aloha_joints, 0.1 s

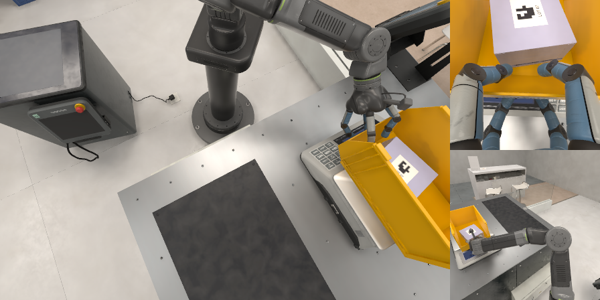R joints -93 -43 -99 108 84 -50 33, 553 -327 134, 53 -52 -67, -84 -21 -51, 56, tips 0 -36 147, 36 0 146, 0 36 147, -36 0 147. Camera 212 -648 732, -7 25 -97, 96 30 0
[-1.616, -0.747, -1.726, 1.887, 1.461, -0.877, 0.573, 0.37, 0.000, -0.036, 0.147, 0.036, 0.000, 0.146, 0.000, 0.036, 0.147, -0.036, 0.000, 0.147]

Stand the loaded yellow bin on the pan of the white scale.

[-1.578, -0.720, -1.684, 1.913, 1.490, -0.883, 0.570, 0.53, 0.000, -0.050, 0.147, 0.050, 0.000, 0.146, 0.000, 0.050, 0.147, -0.050, 0.000, 0.147]
